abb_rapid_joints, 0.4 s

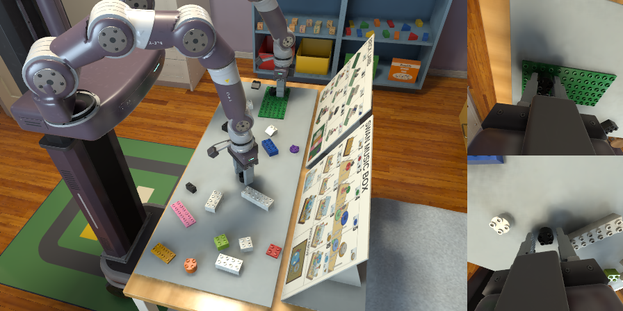R joints -27 65 23 79 0 12 -19, 415 -8 33, 0 0 -100, 73 -69 0, 45. L joints 33 74 18 61 -1 28 -32, 447 446 36, -1 0 -100, 1 -100 0, 30. Torso joints 811. Base. Camera 640 -741 873, -23 67 -70, 96 27 -6
T_ROB_R: MoveAbsJ [-27.0,65.3,23.0,79.5,-0.4,11.7,-19.1], vmax, fine, tool0;
T_ROB_R: g_MoveTo 45.2;
T_ROB_L: MoveAbsJ [33.5,73.6,17.6,61.4,-0.6,27.9,-32.2], vmax, fine, tool0;
T_ROB_L: g_MoveTo 30.5;
Set_torso [810.7];
Set_base [0.0,0.0,0.0];

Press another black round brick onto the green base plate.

T_ROB_R: MoveAbsJ [-27.0,65.3,23.0,79.5,-0.6,12.0,-18.6], vmax, fine, tool0;
T_ROB_R: g_MoveTo 3.8;
T_ROB_L: MoveAbsJ [33.4,73.7,17.5,61.3,-0.6,28.2,-32.2], vmax, fine, tool0;
T_ROB_L: g_MoveTo 45.5;
Set_base [0.1,0.0,0.0];
